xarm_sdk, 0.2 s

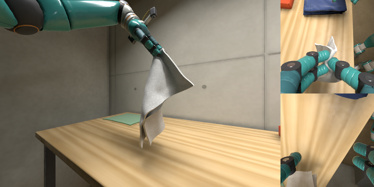R 317 -260 187, 26 28 -92, -96 21 -21, 80, tips 0 -49 146, 12 48 146, -12 48 146. L 519 -18 326, -28 -55 -79, -89 46 0, 0, tips 0 9 146, 12 -4 147, -12 -4 146. Base. Head 5 0. Camera 188 8 200, 100 9 0, 9 -100 0
right.set_servo_cartesian([317.0, -260.2, 186.7, -167.2, 19.0, -97.9])
right.set_gripper_position(537)
right.move_thumb(0.0, -49.1, 145.6)
right.move_index(11.5, 47.7, 146.3)
right.move_middle(-11.5, 47.6, 146.4)
left.set_servo_cartesian([519.5, -18.4, 326.3, 180.0, -38.2, -117.1])
left.set_gripper_position(0)
left.move_thumb(0.0, 9.0, 145.7)
left.move_index(11.5, -3.8, 147.3)
left.move_middle(-11.5, -4.2, 146.4)
base.move(0.0, 0.0, 0.0)
head.move(4.9, -0.1)

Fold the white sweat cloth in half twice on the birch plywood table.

right.set_gripper_position(541)
right.move_thumb(0.0, -49.4, 145.6)
right.move_index(11.5, 48.1, 146.3)
right.move_middle(-11.5, 48.0, 146.4)
left.set_servo_cartesian([519.5, -18.4, 326.4, 180.0, -38.2, -117.1])
left.move_thumb(0.0, -22.4, 124.6)
left.move_index(11.5, 23.0, 131.5)
left.move_middle(-11.5, 19.5, 132.3)
